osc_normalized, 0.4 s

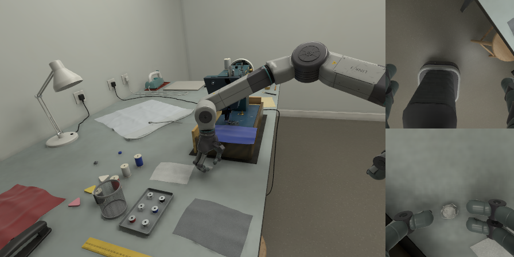R 552 -691 772, 0 0 -100, 96 29 0, 36, tips 0 -27 129, 12 26 130, -12 26 130. L 558 -97 1105, 0 0 -100, 0 -100 0, 126, tips 0 75 145, 12 -74 147, -12 -74 147. Camera 839 -58 1290, -31 -84 -44, -92 39 -11

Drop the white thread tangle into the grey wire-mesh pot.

[-0.003, 0.005, -0.054, -0.005, 0.001, -0.007, 0.43, 0.000, 0.000, 0.000, 0.000, 0.000, 0.000, 0.000, 0.000, 0.000, 0.000, 0.000, 0.000, 0.000, 0.000, 0.000, -1.00, 0.000, 0.000, 0.000, 0.000, 0.000, 0.000, 0.000, 0.000, 0.000]
